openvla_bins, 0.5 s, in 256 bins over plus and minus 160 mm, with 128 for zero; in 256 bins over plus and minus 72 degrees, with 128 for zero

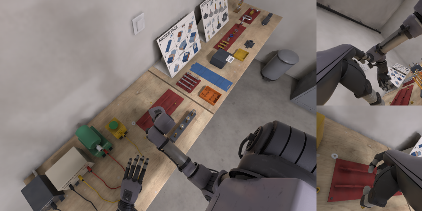R -20 84 818, 2 46 89, -38 -82 43, 20, tips 16 22 108, 23 71 109, 5 43 74, -11 40 66, -27 37 59. L -64 270 620, 28 -57 77, -13 77 62, 96, tips 15 12 123, 26 -105 124, 5 -106 125, -16 -106 122, -40 -102 103. Base. Head -52 63. Camera 1669, 0 -46 -89

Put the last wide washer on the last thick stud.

128 128 128 128 128 128 54 128 128 128 128 128 128 128 128 128 128 128 128 128 128 128 128 128 128 128 128 128 255 128 128 128 128 128 128 128 128 128 128 128 128 128 128 128 128 159 128 128 128
